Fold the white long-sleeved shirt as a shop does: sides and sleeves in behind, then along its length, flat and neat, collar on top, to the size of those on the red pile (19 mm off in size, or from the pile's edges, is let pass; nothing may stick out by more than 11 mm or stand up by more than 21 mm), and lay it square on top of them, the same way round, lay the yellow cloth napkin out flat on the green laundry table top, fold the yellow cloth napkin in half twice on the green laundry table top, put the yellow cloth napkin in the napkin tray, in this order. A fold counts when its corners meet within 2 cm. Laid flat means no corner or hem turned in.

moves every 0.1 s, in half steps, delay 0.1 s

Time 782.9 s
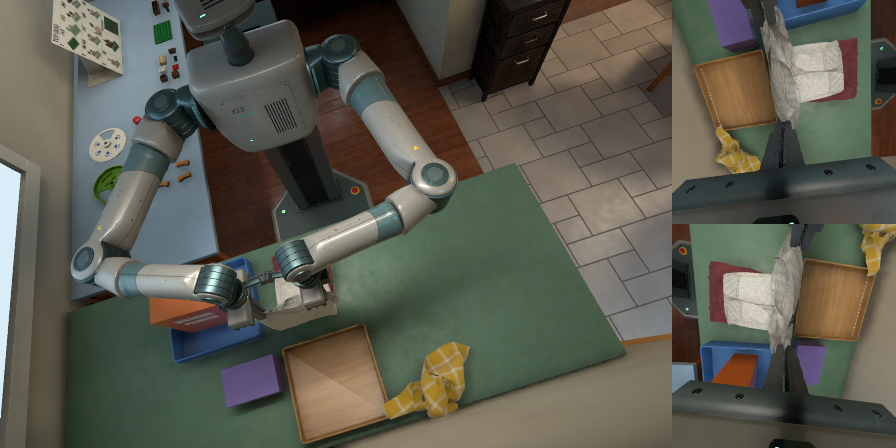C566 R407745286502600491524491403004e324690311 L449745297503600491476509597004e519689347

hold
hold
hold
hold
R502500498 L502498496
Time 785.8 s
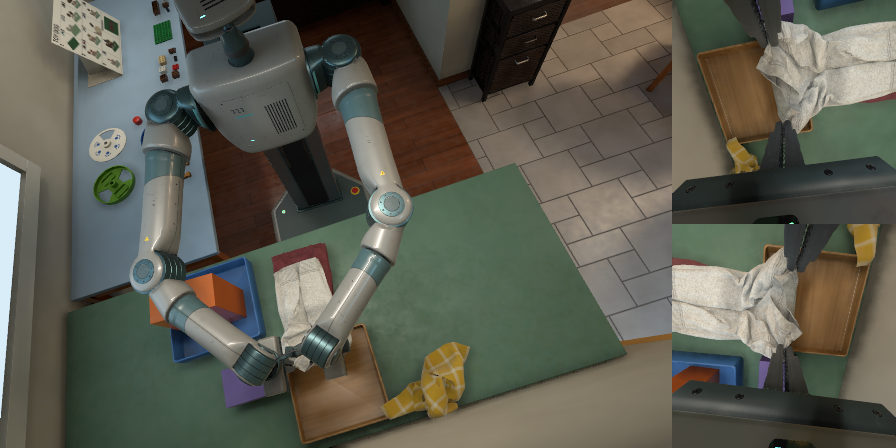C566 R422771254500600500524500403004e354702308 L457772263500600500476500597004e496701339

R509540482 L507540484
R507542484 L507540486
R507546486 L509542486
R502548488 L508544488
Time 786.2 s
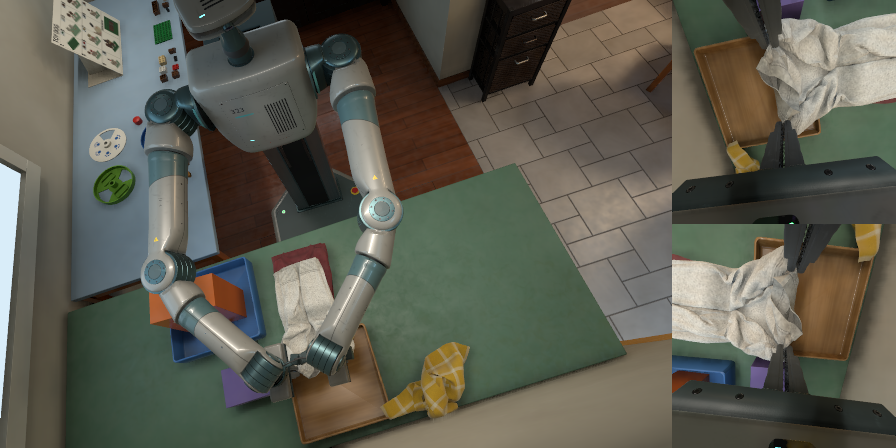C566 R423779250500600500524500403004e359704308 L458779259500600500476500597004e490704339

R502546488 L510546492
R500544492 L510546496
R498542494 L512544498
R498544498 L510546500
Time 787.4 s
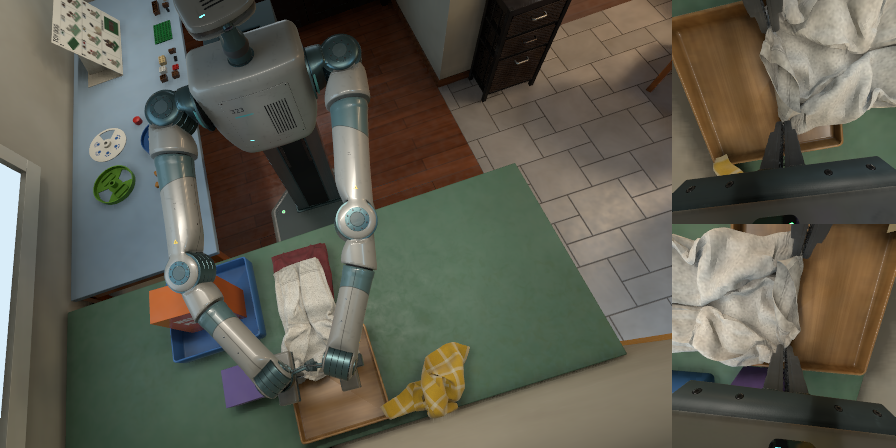C566 R422800247500600500524500403004e367716312 L462801256500600500476500597004e475714339

hold
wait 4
R500496506
hold
hold
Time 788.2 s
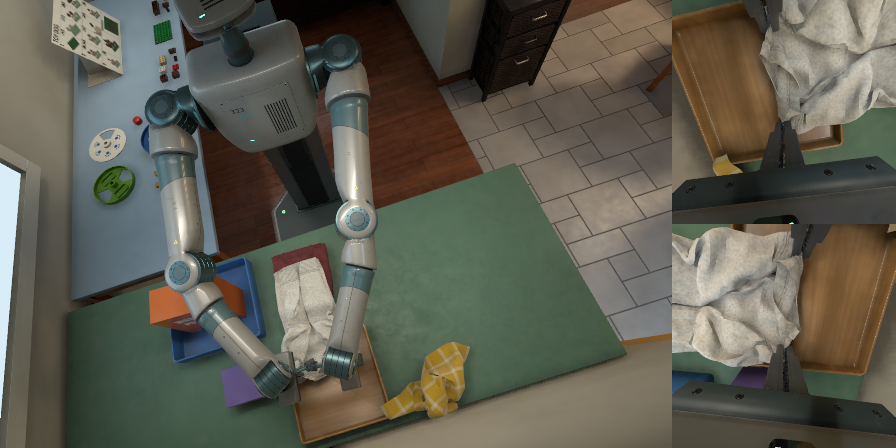C566 R422800247500600500524500403004e367716312 L462801256500600500476500597004e475714339

hold
R500506504 L500506508
R502516502498500500515 L502518506498500500515
R504528498496500500506 L502526504494500498506e480514503
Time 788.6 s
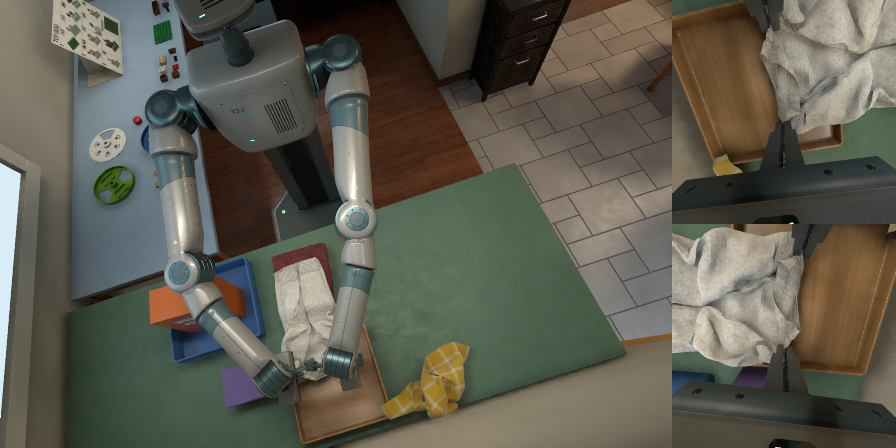C566 R422800247500600500524500403004e367716312 L462801256500600500476500597004e474714339

R504528494492500500520 L504526502490500498517
R506512492490500500500 L508510498490500498500
R506488490490500500522 L510486496490500498503
R502458494e490478492 L506456498
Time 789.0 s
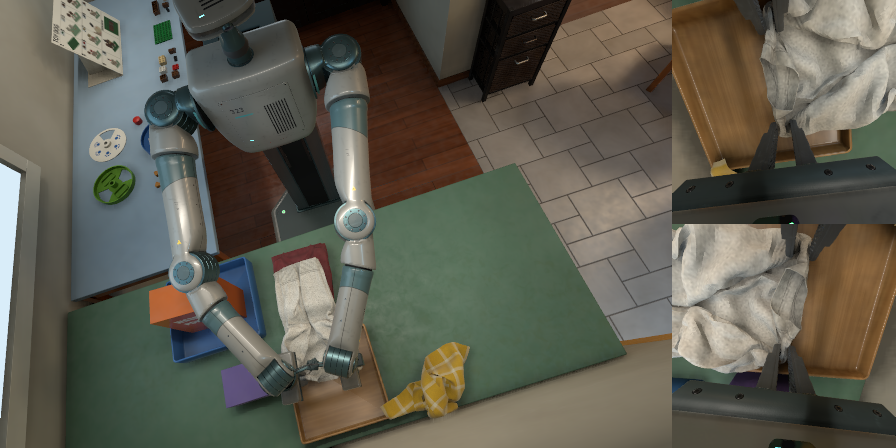C566 R423805246501600496524496403024e368718313 L463806255501600496476505597023e475716340

R500436498496500498507 L504436506496500500507
R500426506 L500430512
R500430512500500500507 L495430514500500502507e534466497
R497436520502500500500 L493434520
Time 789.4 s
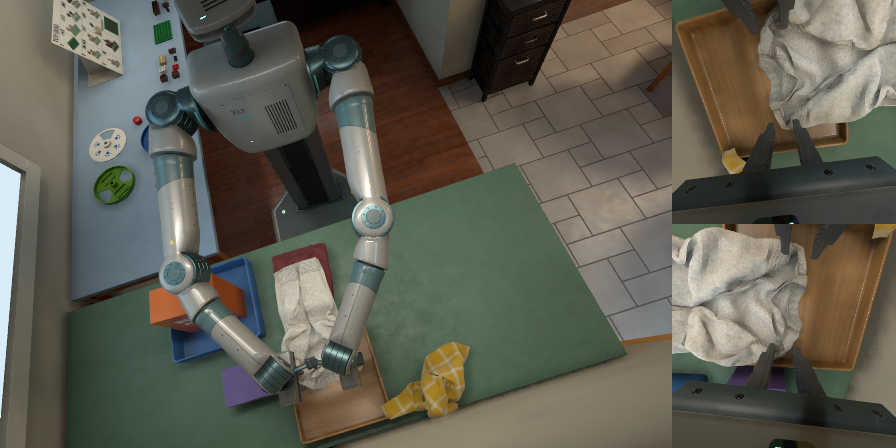C566 R423797244501600493524493403033e364714310 L463797254502600492476508597033e486713340

R493440528502500500508 L491436530502500500508
R489444536502500500500 L491440538
R488446542502500500507 L484442543502500500507
R488448548 L482446547502500502500
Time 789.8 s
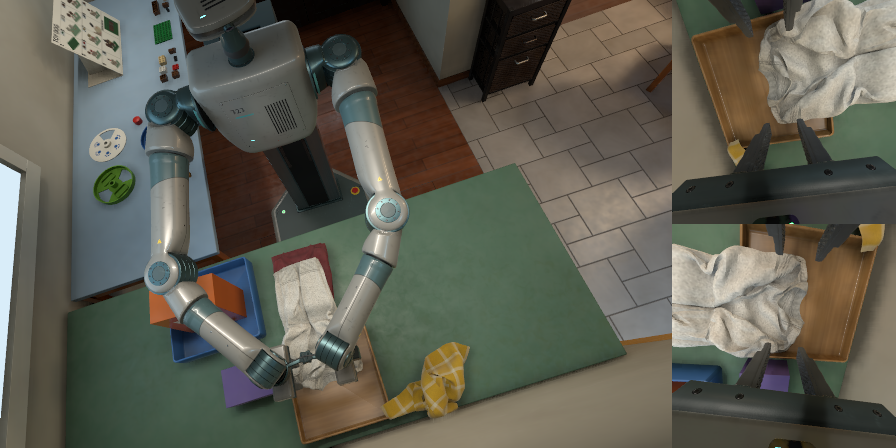C566 R422786248501600493524493403048e357709309 L462786258502600493476508597048e495708341

R488450548502500500507 L482448551504500502507
R490454548 L482454553
R488456546504500500508 L480458551504500502508e528482507
R486460548e472480499 L482464551
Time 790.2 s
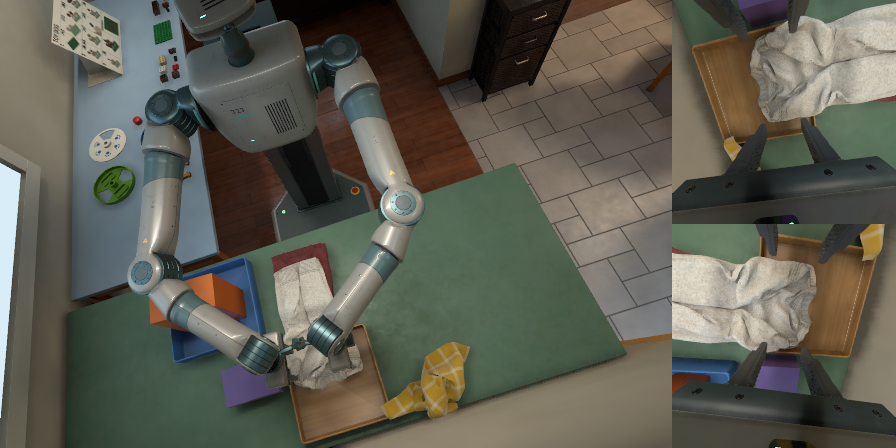C566 R420778256501600494524494403062e349706309 L459777266502600494476507597062e504705342

R484462549504500502508 L482464551504500500507
R482464553504500502500 L482466553
R482466555504500500507 L482466557504502500508
R480468557504500500500 L484468559
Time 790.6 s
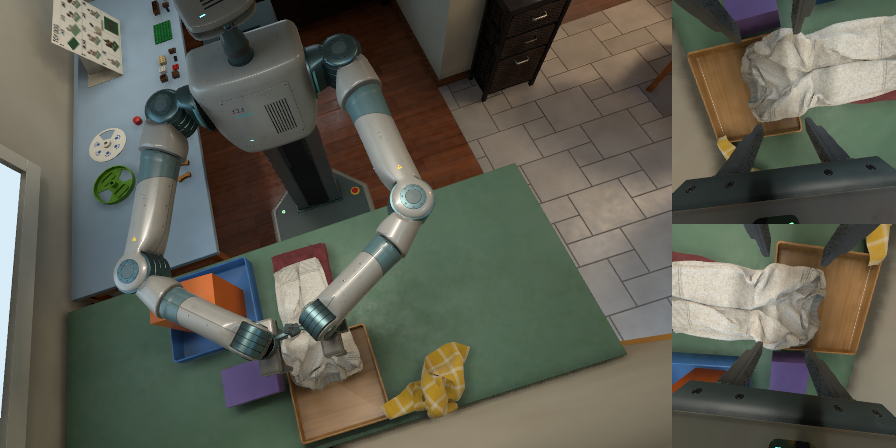C566 R418771264500600495524495403078e342702309 L455771274502600495476505597077e509701344

R478470559504500500508 L484468559504500502508
R480472561504500502500 L482472559
R482474561504500502507 L484474559504500502507
R482478563 L482476561504500500500
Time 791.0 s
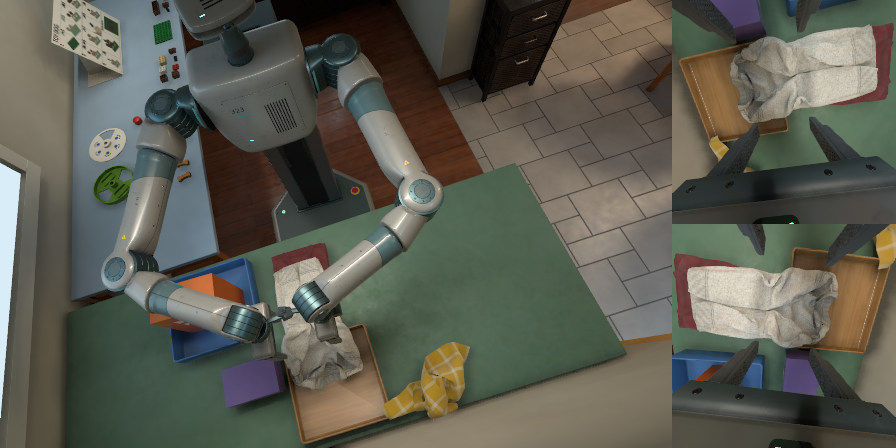C566 R414766274500600497524497403093e335701309 L452766284501600496476504597093e514700346

R482480565504500500508 L480476561504500500507
R480482565504500500500e472494505 L480478563504500500500
R480484561 L482482563504500500503e512494504
R482488551504500502500 L488488554
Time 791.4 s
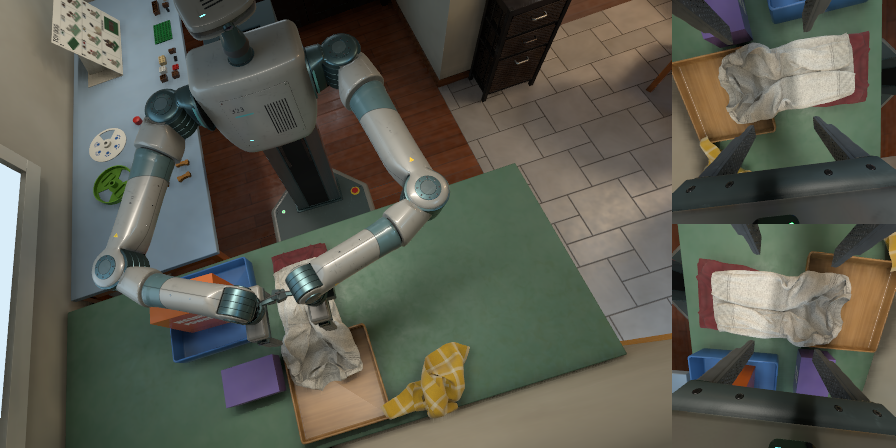C566 R411763285500600498523498403108e329700311 L449762295501600498476502597107e517699347

R489492538 L494492540
R495496522 L499496524
R498498510502500500505 L502498512502500502500
hold
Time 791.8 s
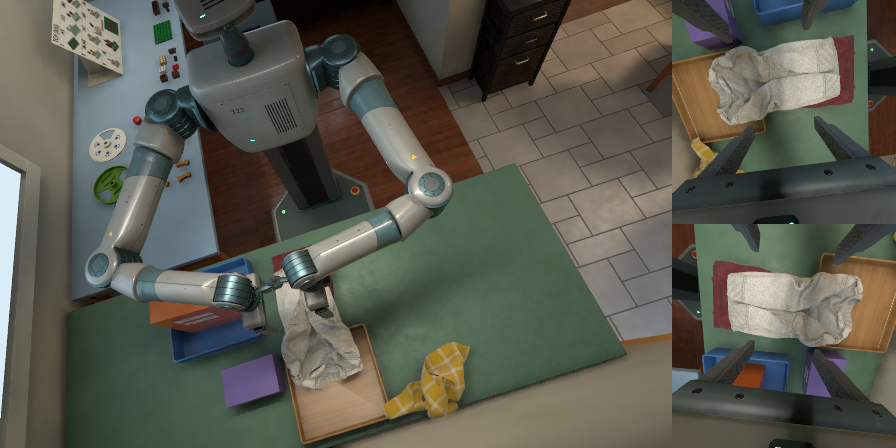C566 R408761291499600500524500403108e326699311 L447761302501600499476502597110e519698348

R500498504500500500497
hold
hold
hold
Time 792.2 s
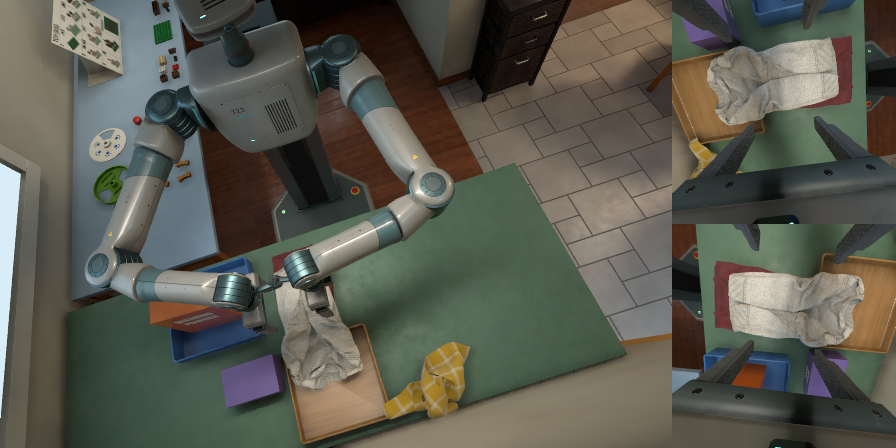C566 R408761292500600500523500403110e326699311 L447761302500600499476501597110e519699348

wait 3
R500498500 L500500500
hold
hold
R502498502
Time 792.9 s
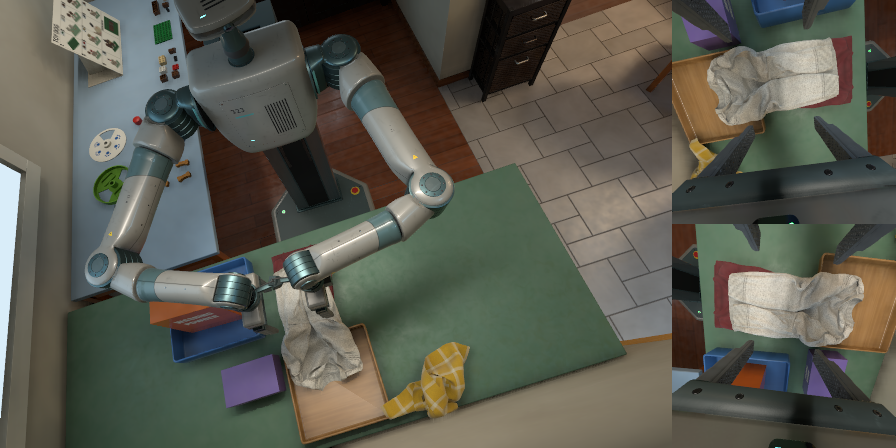C566 R408761292499600500524500403110e326699311 L447761302500600499476501597110e519699348

hold
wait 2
R498502512500500500495 L496502510500500500495
R493508522500500500482 L491508520498500500482
R488516540498500500500 L484518539
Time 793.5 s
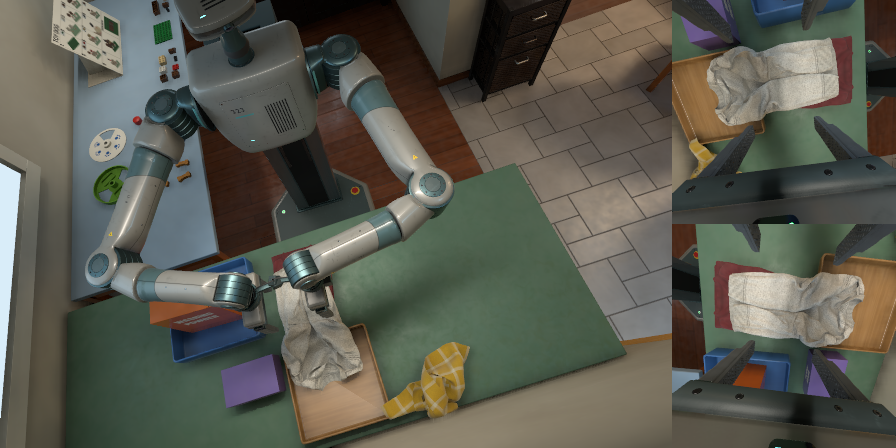C566 R408762292499600500524500403094e326700311 L447761303500600499476501597096e519699348

R486524556496500498485 L478526555498500498485
R485530569 L471532567498500498500
R487534574498500498486 L469536571496500498486
R487538572498500500500 L469540569
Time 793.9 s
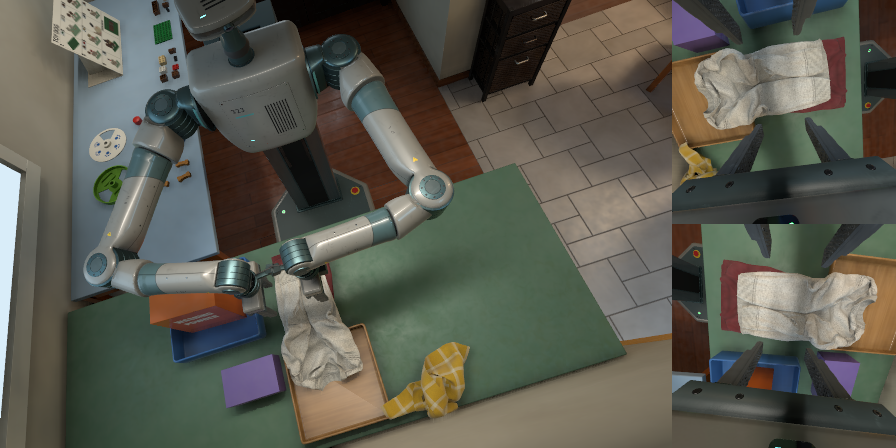C566 R406766302500600498523498403065e322703313 L443766312501600498476502597064e519702349

R487540570498498500485 L471542567496500500485
R487542568496498500500 L473544567
R488544566496500498489 L473544567498500500489
R488544566496500498500 L474544565496500500500
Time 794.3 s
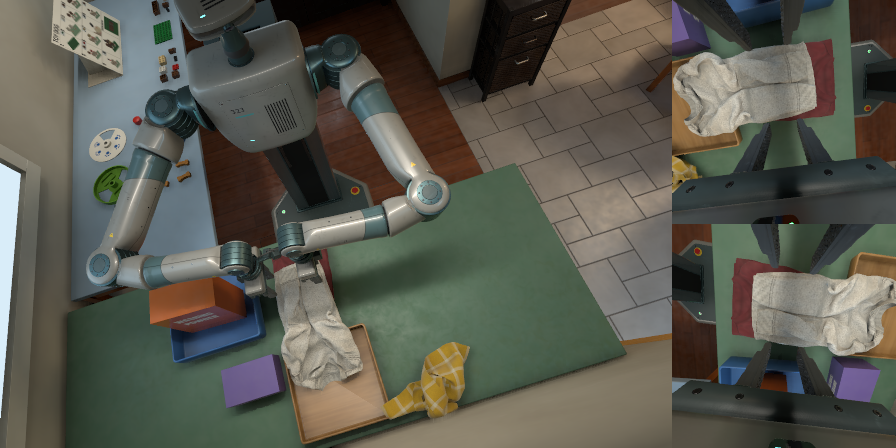C566 R403774313501600496524496403038e318708315 L438774323502600495476505597037e518708349

R490548566496500498494 L472546565496500500494
R492552566496500498500 L472550563494500498500e480536501
R494554564494500498496 L472552561494500498496
R494556550494500500500 L476556551494500498500
